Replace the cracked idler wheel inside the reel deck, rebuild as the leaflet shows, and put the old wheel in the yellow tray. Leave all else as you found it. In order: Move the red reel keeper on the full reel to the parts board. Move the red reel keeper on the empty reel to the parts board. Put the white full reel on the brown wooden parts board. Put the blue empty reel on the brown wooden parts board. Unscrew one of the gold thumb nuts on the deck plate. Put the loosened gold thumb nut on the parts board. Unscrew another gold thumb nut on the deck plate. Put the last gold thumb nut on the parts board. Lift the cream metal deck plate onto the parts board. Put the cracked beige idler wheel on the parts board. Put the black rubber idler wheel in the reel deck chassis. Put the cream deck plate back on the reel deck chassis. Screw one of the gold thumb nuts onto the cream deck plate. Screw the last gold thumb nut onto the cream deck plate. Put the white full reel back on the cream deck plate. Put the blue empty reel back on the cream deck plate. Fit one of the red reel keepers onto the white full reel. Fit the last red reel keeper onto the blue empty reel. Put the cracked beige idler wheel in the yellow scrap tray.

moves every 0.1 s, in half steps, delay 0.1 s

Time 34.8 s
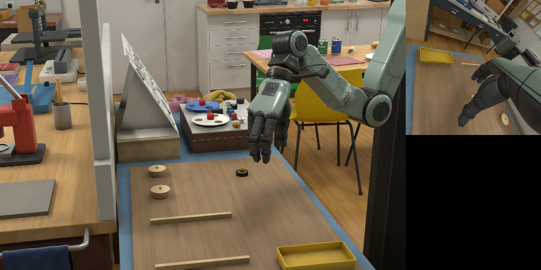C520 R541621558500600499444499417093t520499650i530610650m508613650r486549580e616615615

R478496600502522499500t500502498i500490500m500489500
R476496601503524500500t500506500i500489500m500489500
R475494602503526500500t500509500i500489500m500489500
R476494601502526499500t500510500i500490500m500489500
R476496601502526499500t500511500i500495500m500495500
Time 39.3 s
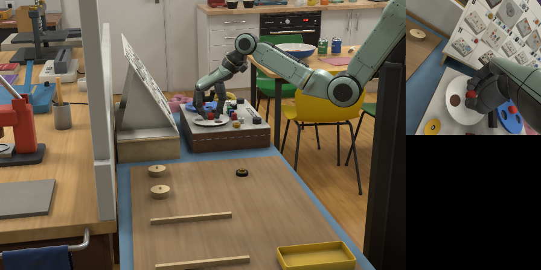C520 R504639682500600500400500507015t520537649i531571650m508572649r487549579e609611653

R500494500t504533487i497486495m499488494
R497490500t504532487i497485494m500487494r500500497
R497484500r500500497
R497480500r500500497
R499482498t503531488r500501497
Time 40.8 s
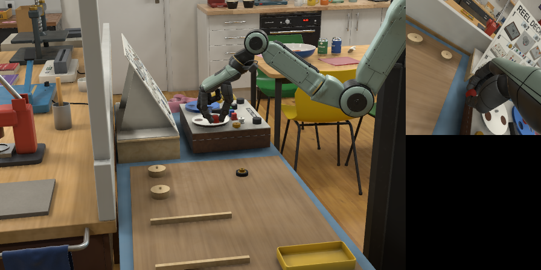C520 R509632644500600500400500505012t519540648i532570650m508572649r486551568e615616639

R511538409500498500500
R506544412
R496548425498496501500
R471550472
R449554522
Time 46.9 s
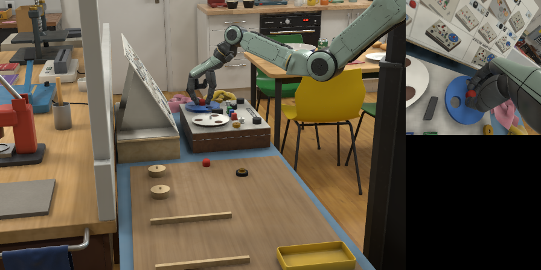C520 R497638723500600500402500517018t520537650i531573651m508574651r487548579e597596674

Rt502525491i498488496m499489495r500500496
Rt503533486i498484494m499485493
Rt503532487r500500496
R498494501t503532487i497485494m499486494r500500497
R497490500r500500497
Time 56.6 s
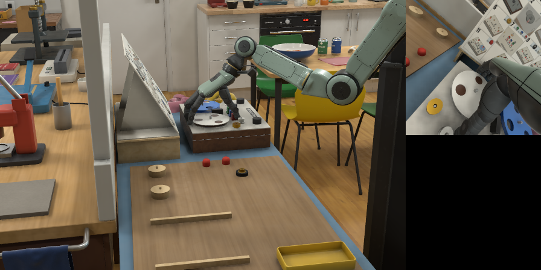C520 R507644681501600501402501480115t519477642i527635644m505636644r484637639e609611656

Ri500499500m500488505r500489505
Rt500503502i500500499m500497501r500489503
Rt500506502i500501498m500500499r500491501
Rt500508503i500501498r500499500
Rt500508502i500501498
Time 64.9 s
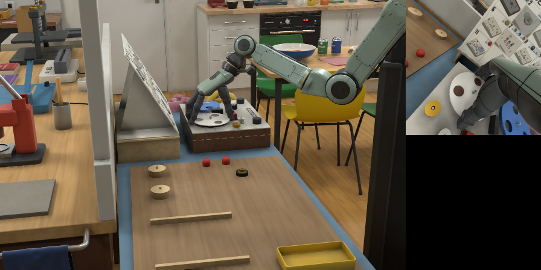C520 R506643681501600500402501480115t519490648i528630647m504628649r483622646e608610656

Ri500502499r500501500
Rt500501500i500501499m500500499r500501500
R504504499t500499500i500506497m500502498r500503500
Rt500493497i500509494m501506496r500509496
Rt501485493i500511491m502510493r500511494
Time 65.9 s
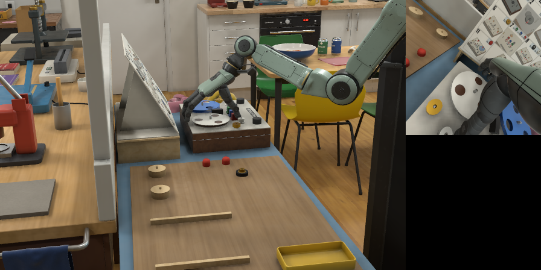C520 R507643681501600501402501480115t518471639i527646635m506645637r484642635e608611656

Ri500497503m500497502
hold
hold
R502498499
hold
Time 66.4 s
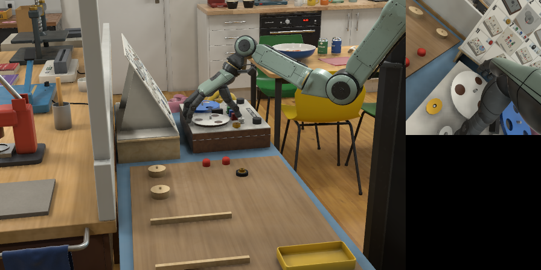C520 R507643682501600501402501480115t520470638i527642639m506642639r484643635e609611656

R500502500
R500504500t500501500i500497502m500499501r500498502
Rt500505503i500493505m500495504r500494504
Rt500508504i500490506m500492506r500491506
Rt500510506i500489507m500490507r500489507
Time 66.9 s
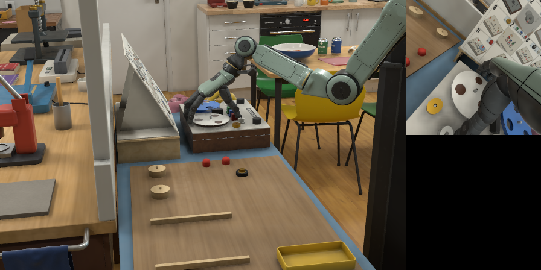C520 R507643682501600501402501480115t519474640i527636643m506638643r484637639e609611656

Rt500508505i500489506m500489507r500489506
Rt500505503i500500499m500496502r500489504
Rt500505503m500501498r500489502
Rt500507503r500497501
Rt500509503
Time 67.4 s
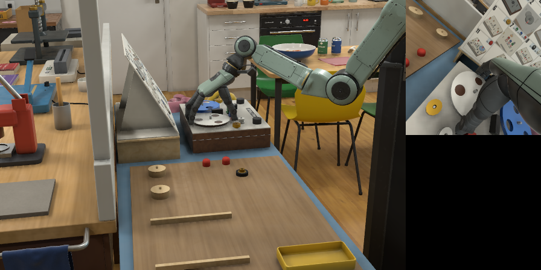C520 R507643682501600501402501480115t519485647i527634644m505634645r483624645e609611656

Rt500505502i500501500
Ri500501500r500499500
hold
Rt500502500
Rt500501500
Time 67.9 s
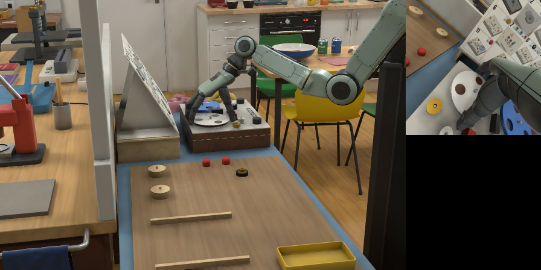C520 R507643682501600501402501480115t519490648i527635643m505635645r483626645e609611656

hold
Rt500499500
hold
hold
Rt500501500
hold
hold
Rt500499500
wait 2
Rt500501500
Rt500502500
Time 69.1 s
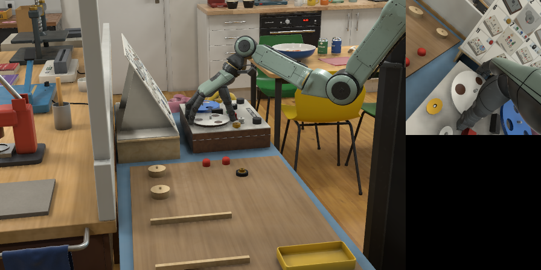C520 R507643682501600501402502480115t519490648i527635643m505635645r483626645e609611656

Rt500501500
Rt500499500
hold
hold
Rt500501500
Rt500502500
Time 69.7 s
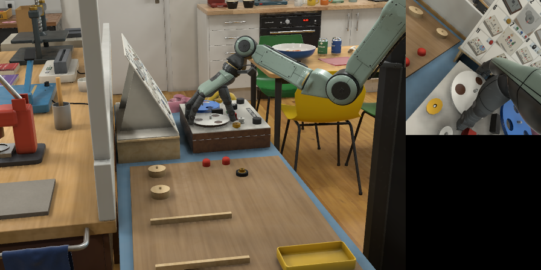C520 R507643682501600501402502480115t519490648i527635643m505635645r483626645e609611656

Rt500501500
Rt500499500
hold
hold
Rt500501500
Rt500502500
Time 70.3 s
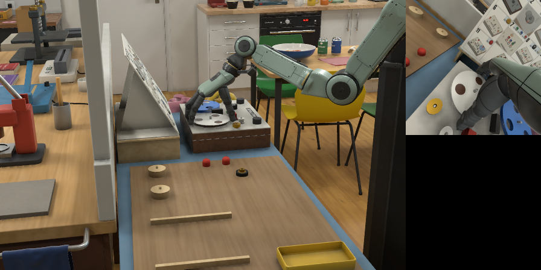C520 R507643682501600501402502480115t519490648i527635643m505635645r483626645e609611656

Rt500501500
Rt500499500
hold
hold
Rt500501500
Rt500502500
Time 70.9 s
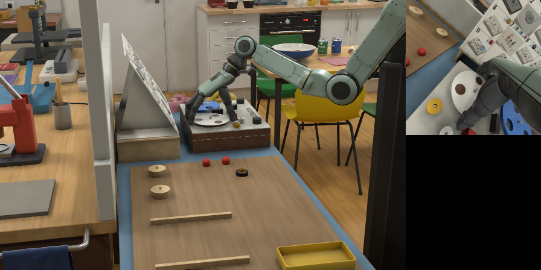C520 R507643682501600501402502480115t519490648i527635643m505635645r483626645e609611656

Rt500501500
Rt500499500
hold
hold
Rt500501500
Rt500502500
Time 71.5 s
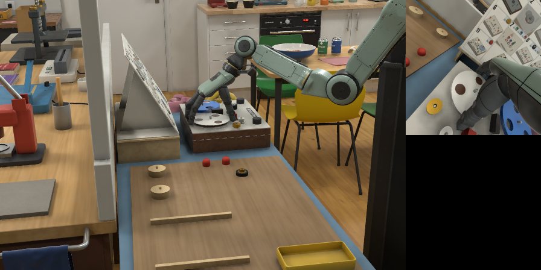C520 R507643682501600501402502480115t519490648i527635643m505635645r483626645e609611656

Rt500501500
Rt500499500
hold
hold
Rt500501500
Rt500502500
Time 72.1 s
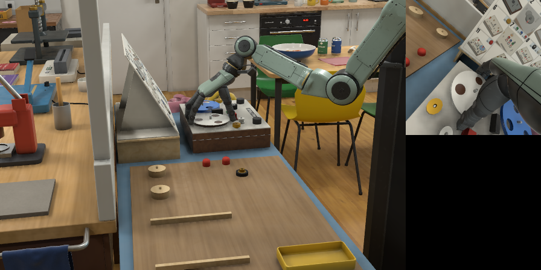C520 R507643682501600501402502480115t519490648i527635643m505635645r483626645e609611656

Rt501488494i500497501m500498501r501509496
R502496499t500481490i500501499m500502499r501510495
R502494499t502482490i500505496m500506495r501514491
Rt498490494i500508494m500509493r500511493
Rt500497498m500506495r500507496
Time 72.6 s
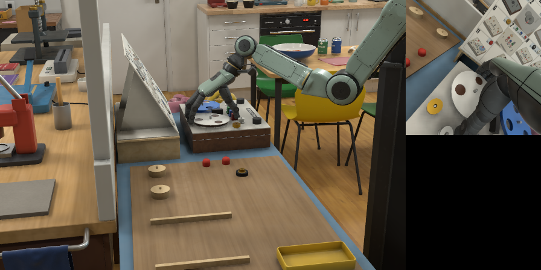C520 R507643681501600501402502480115t520472639i528638641m505638642r484639637e609611656

Ri500503498m500502498r500502499
hold
Rm500500501
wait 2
R501502502
R501504502
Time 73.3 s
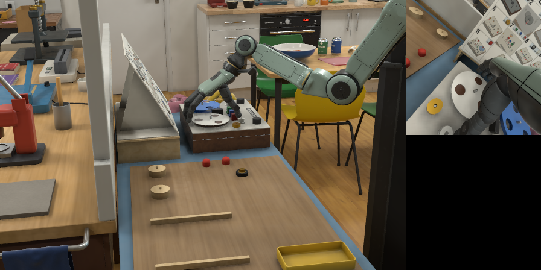C520 R507643682501600501402501480115t520470638i528642638m505643639r484643635e609611656

hold
R502502499
R502502499t499503502i500497503m500496503r500496503
Rt500507504i500493505m500492505r500493505
R500500500t500510506i500490507m500490507r500490507
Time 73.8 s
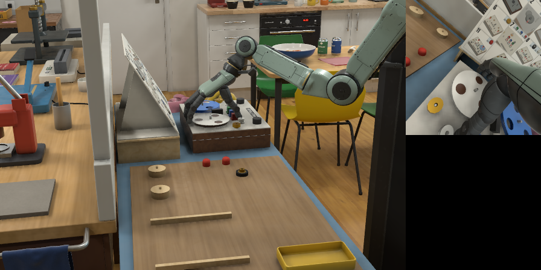C520 R507644682501600501402501480115t519473640i528639641m505639642r484639638e609611656

Rt500509505i500489506m500489506r500489506
Ri500493504m500500499r500489505
Rt500504502i500500499r500489503
Rt500505503r500490502
Rt500507504r500503500
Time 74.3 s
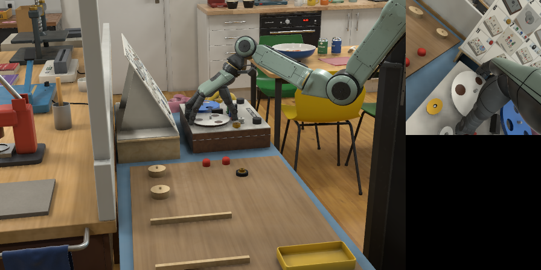C520 R507644682501600501402501480115t519484646i528635644m505636644r484625645e609611656

Rt500509503
Rt500505502i499500500
hold
Rt501500500
Rt500501500
Rt501500500
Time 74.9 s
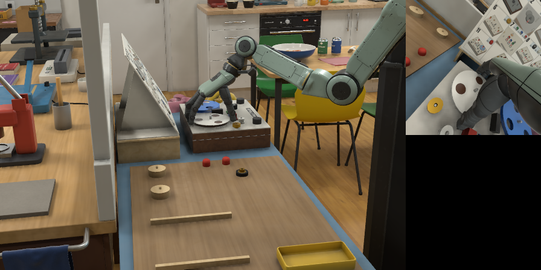C520 R507644682502600501402502480115t519490648i527636643m505637643r484629645e609611656

hold
Rt500499500
hold
Rt500501500
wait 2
Rt500499500
hold
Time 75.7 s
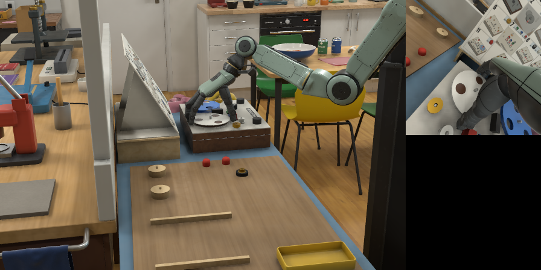C520 R507644682501600501402502480115t519490648i527636643m505637643r484629645e609611656

hold
Rt500502500
Rt500502501
hold
Rt500501500
Rt500502500
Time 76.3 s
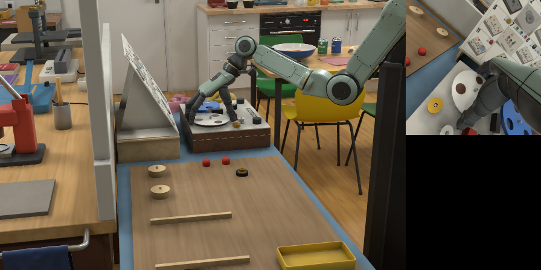C520 R507644682502600501402502480115t519490648i527636643m505637643r484629645e609611656

Rt500501500
Rt500499500
hold
hold
Rt500501500
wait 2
Rt500499500
hold
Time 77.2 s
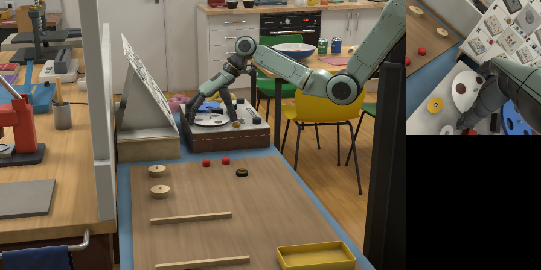C520 R507644682502600501402502480115t519490648i527636643m505637643r484629645e609611656

Rt501500500
Rt500502500
hold
Rt500500501
hold
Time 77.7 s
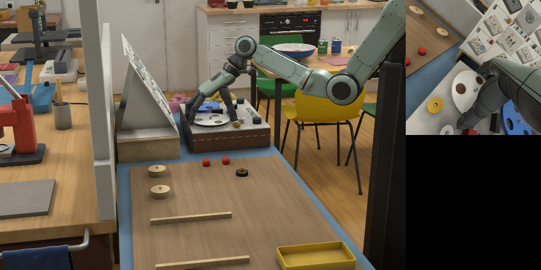C520 R507644682501600501402502480115t519490648i527636643m505637643r484629645e609611656

Rt500499500
Rt501500500
Rt500501500
hold
Rt500500501
Rt500499500
hold
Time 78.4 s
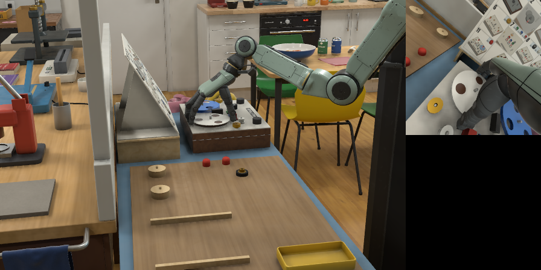C520 R507644682502600501402502480115t519490648i527636643m505637643r484629645e609611656

Rt500502500
Rt500501500
hold
Rt500499500
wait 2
R500498500t500496499i500496503m500496503r500504497
R500494500t500483491i500499500m500499500r500508495
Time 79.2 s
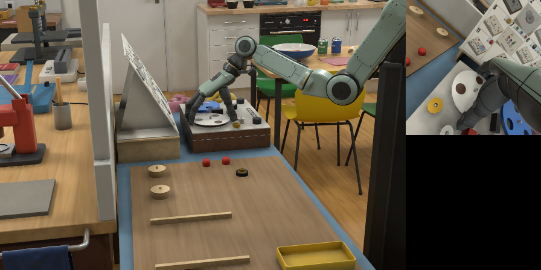C520 R507644682501600501402502480115t519489648i527636643m505636643r484629644e609611656

Rt500481489i500504497m500504497r500509493
Rt499486491i500508493m500508493r500510493
Rt500494496m500507495
Rt501499499i500503498m500503498
Rt501500500
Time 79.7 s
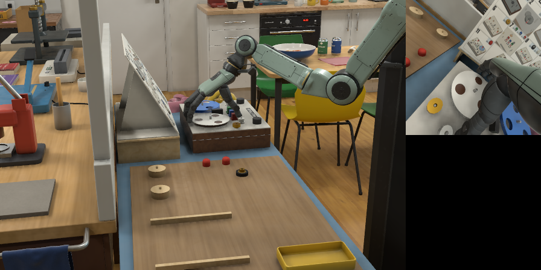C520 R507643682501600501402501480115t519470638i527642637m505643638r484643635e609611656

hold
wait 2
R499502498
R497504500
R497504500
R500504500
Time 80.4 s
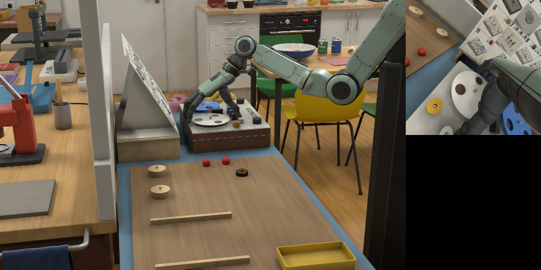C520 R507644682501600501402501480115t520470638i527642638m505643639r484643635e609611656

hold
hold
Rt500502501i500498502m500498502r500498502
Rt500505503i500494504m500495504r500494504
Rt500509505i500491506m500492506r500491506
Rt500510506i500489506m500490506r500490507
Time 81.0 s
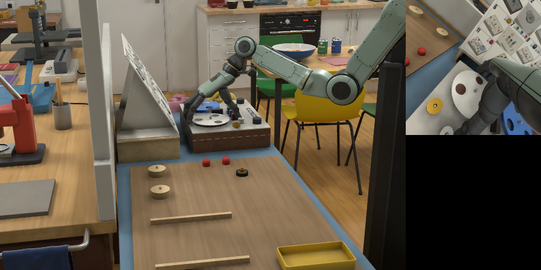C520 R507644682501600501402501480115t520474640i527638641m505639642r484639638e609611656

Ri500489507m500489507r500489506
Ri500501500m500488505r500489504
Rt500504502i500501498m500487503r500489502
Rt500506503m500498500r500497501
Rt500508504i500501498
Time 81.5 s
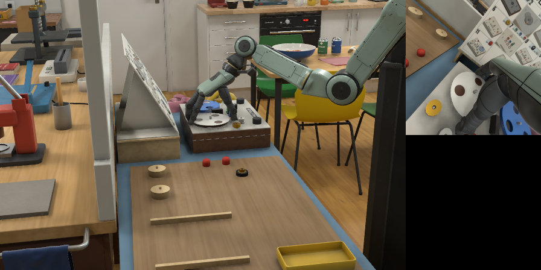C520 R506643681500600501402500480115t519484646i527633646m505630648r484623645e609611656

Rt500509503
Rt500504500i500495502m500496501r500501500
Rt500516502i500487505m500490502
Rt501530502i499480506m500485502r500498501
Rt501532502i499480505m501484502
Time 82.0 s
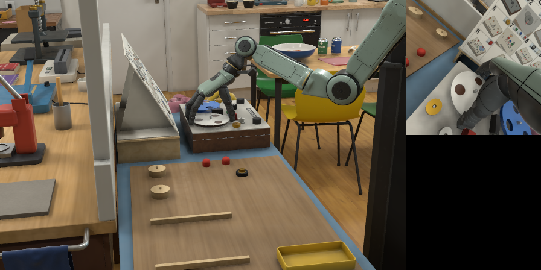C520 R506643682500600501402500480115t519493648i528631645m505631648r484626645e609611656

Rt502532502i499480505m501484502r500494501
Rt501537503i499473508m501478503r500495501
hold
Rt501539503m501480503
R504508499
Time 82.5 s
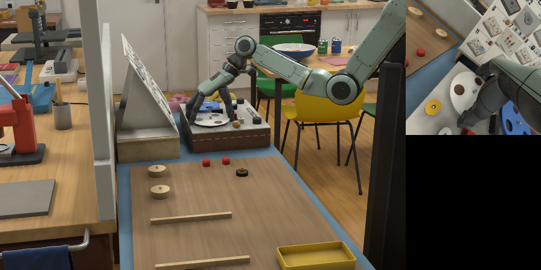C520 R506643682500600500402500480115t519493649i528630647m504629649r483623646e608611656

Rt501530503i499481505m502486501r500498500
R504506499t500510502i499494502m501495501r500499500
R504504499t500499500i500501500m500500499r500501500
Rm500500499
Ri500500499m500500499r500501500
Rt500501500i500499500m500500499r500501500
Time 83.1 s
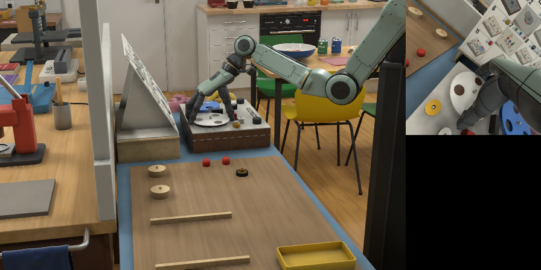C520 R506643682501600500402501480115t519490648i528633646m504631648r483624646e608611656

Rt500498499i500502498m500502498r500503499
Rt500491496i500504496m501505496r500508496
Rt500485493i499507494m501509494r501510494
Rt500486492i499509493m501510492r501510493
Rt499488493i499508494m501509493r500510493
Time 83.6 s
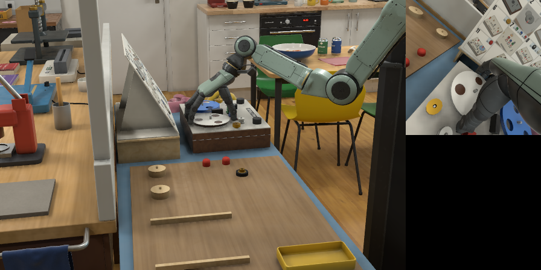C520 R507643682501600501402501480115t519480643i528639640m504639642r484634641e609611656

Ri500504497m501504497r500508495
Rt501496498i500501500m500501500
R500500500500500497500t501499499i500498502m500498502
Rt501501500i500498501r500498501
R500500500500500497500t500505503i500495503m500496503r500494504
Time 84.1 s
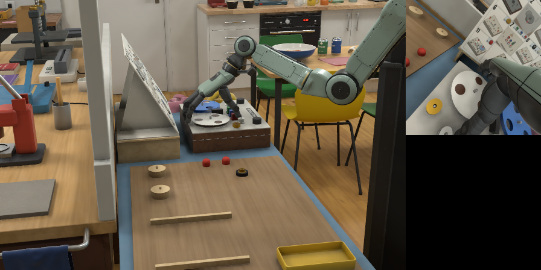C520 R507643682503600501402503480115t519471638i527643638m505644638r484643635e608610656

Rt500508505i500493505m500493505r500491506
Rt500510506i500491507m500490507r500490507
Ri500489507m500489507r500489506
Ri500489506m500489506r500489504
Rt500503502i500499500m500488504r500489502
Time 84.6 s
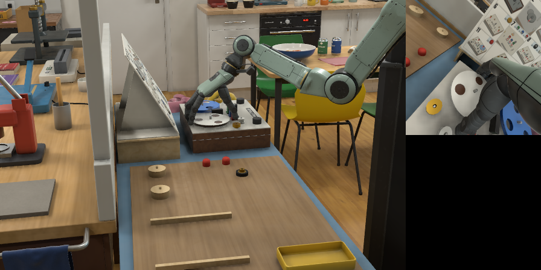C520 R507643682503600501402503480115t519481644i527633645m505633646r484628644e607610656

Rt500505503m500499499
Rt500508504r500499501
Rt500506502m500501499
Rt500504501
Rt500503500r500499500
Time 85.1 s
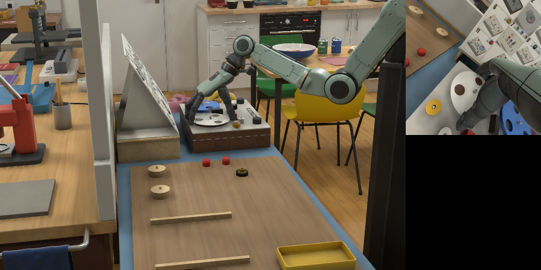C520 R507643682503600501402503480115t519490648i527634644m505633646r483625645e608610656

Rt500501500m500499500r500499500
Rt500499500
Rt500500501
Rt500499500m500499500
Rt500501500
Rt500503500
Rt500498500i500498501r500503500
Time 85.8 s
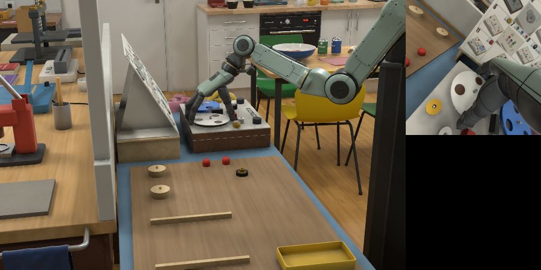C520 R507643682503600501402503480115t519491648i527634644m505633646r483625645e608610656

Rt500502501i500496502m500498501
R503502500498500501500t500505501i500494502m500497501
R503502500498500504500t500504501i500495502r501500500
R503502500500500503500t500505501i500493503m500494502r501498501
Rt500504501
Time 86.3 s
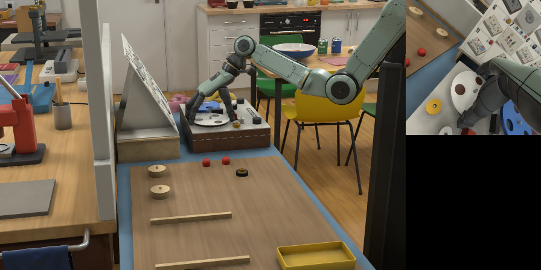C520 R507643682501600500402501480115t519492649i528633645m505633646r484628645e609611656

Rt500503501
Ri499494502m501496501r500499500
Rt500506501i499493502m501496501
Rt501519503i499487504m501492501r500498500
Rt501533504i499479506m501488502r500496501
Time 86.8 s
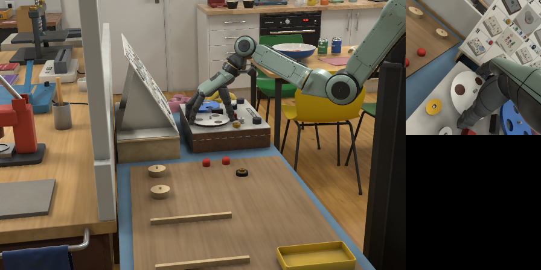C520 R507643682501600500402501480115t519493649i528632645m505632647r484625646e609611656

Rt501539503i499475506m501486502r500495501
Rt501539503i499474507m501485503r500495501
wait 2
Ri498474506
hold
R503504498
R504494499
